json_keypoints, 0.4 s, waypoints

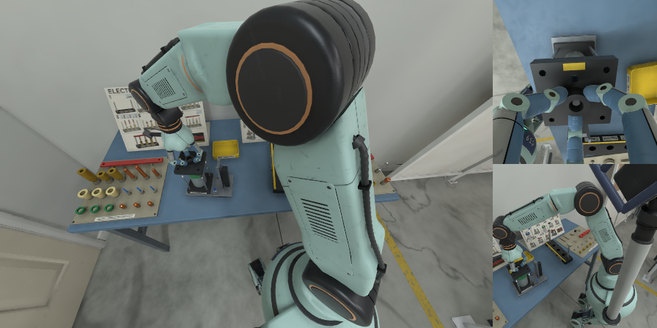R 444 223 1060, 0 -2 -100, 51 -86 2, 24, tips 0 -18 146, 17 10 147, -19 12 147. Base. Head -24 54. Camera 39 181 1520, 53 -24 -81, -41 -91 0
{"arm": {"points": [443.4, 225.8, 1180.4, 432.3, 242.4, 1060.1, 454.8, 204.2, 1060.9], "thumb": [0.0, -17.8, 145.7], "index": [17.2, 9.9, 146.6], "middle": [-19.4, 11.9, 146.6]}, "base": [0.0, 0.0, 0.000], "head": [-0.419, 0.948]}

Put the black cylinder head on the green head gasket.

{"arm": {"points": [442.3, 225.4, 1176.1, 435.0, 235.6, 1055.9, 449.9, 210.2, 1056.4], "thumb": [-2.0, 2.2, 134.7], "index": [-17.7, -3.3, 123.5], "middle": [17.5, -6.3, 119.6]}}
